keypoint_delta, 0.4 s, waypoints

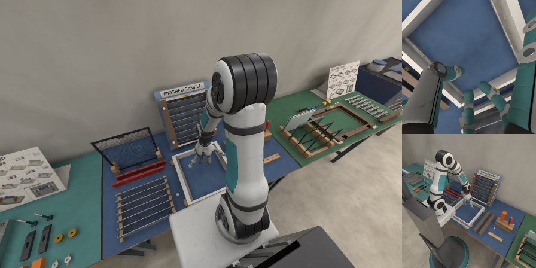R 21 756 455, 0 100 0, -40 0 92, 36, tips 0 -26 147, 113 -36 129, 15 21 147, -16 21 147, -112 -37 130. Base. Camera 922, 0 76 64, 100 0 0

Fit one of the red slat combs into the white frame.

R418506483492500517507499481t500508497i498500501m496494497r505494497l500501500 B500500500
